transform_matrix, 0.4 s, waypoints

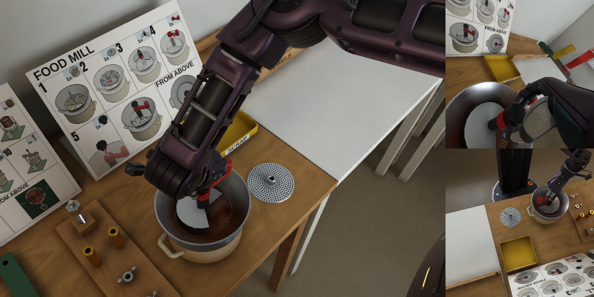R 466 -42 205, 0 0 -100, 31 -95 0, 47, tips 13 10 105, 20 69 106, 5 69 106, -8 33 55, -18 33 50. Base. Camera 189 223 804, 39 -47 -79, -77 -64 0
matrix: 0.950 0.313 -0.002 0.466 0.313 -0.950 -0.002 -0.042 -0.003 0.002 -1.000 0.205; gripper: 0.047; thumb: 0.013 0.010 0.105; index: 0.020 0.069 0.106; middle: 0.005 0.069 0.106; ring: -0.008 0.033 0.055; little: -0.018 0.033 0.050
base: 0.000 0.000 0.000

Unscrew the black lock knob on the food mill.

matrix: 0.946 0.325 -0.009 0.466 0.325 -0.946 -0.002 -0.041 -0.009 -0.001 -1.000 0.205; gripper: 0.016; thumb: 0.013 0.022 0.105; index: 0.020 0.055 0.106; middle: 0.005 0.055 0.106
